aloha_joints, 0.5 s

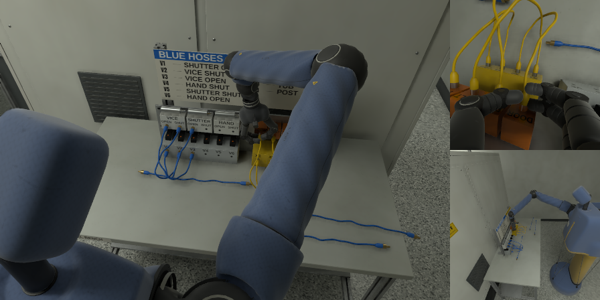R joints 110 23 -130 82 -73 14 49, 896 -272 145, 2 -24 -97, -10 96 -24, 4, tips 0 -15 157, 15 9 160, -15 14 160. Torso joints 762. Base. Camera -106 -270 1073, 70 10 -71, 14 -99 0
[1.922, 0.396, -2.270, 1.425, -1.267, 0.243, 0.850, 0.02, 0.000, -0.015, 0.157, 0.015, 0.009, 0.160, -0.015, 0.014, 0.160, 0.762, 0.000, 0.000, 0.000]

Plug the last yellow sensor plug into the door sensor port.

[1.925, 0.402, -2.268, 1.438, -1.270, 0.242, 0.857, 0.00, 0.000, -0.008, 0.153, 0.015, 0.005, 0.156, -0.015, 0.008, 0.156, 0.762, 0.000, 0.000, 0.000]
